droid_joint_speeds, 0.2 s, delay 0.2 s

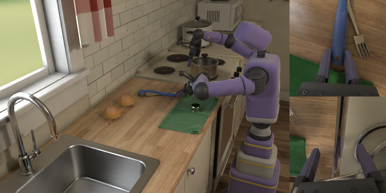R joints 113 33 -84 82 -87 95 -143, 454 -114 144, 25 6 -97, 21 -98 0, 66. L joints 89 33 -95 116 -151 92 98, 452 87 26, 77 17 -61, 22 -98 0, 23. Torso joints 317. Camera -70 1493 759, 42 -79 -44, -90 -44 -5

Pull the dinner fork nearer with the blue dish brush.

[0.00, 0.00, 0.00, 0.00, 0.00, 0.00, 0.00, 0.03, 0.00, 0.00, 0.00, 0.00, 0.00, 0.00, 0.00, 0.80, 0.000]
